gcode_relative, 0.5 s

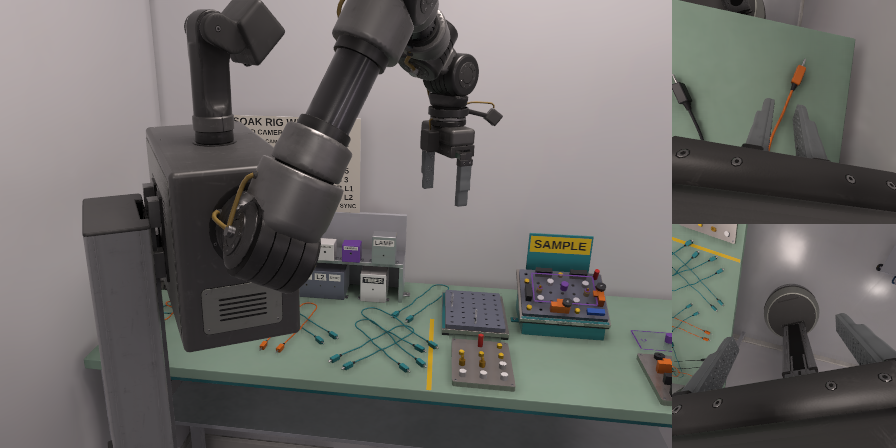R 456 -27 558, 0 0 -100, 0 -100 0, 110. L -67 659 69, -28 -42 -86, -83 55 0, 23. Base. Camera -119 -993 883, 33 88 -33, 94 -35 0

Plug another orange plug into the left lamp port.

T2 G91 G1 X-31.1 Y-25.4 Z-24.4 A12.2 B-8.1 C-9.5 S22.8
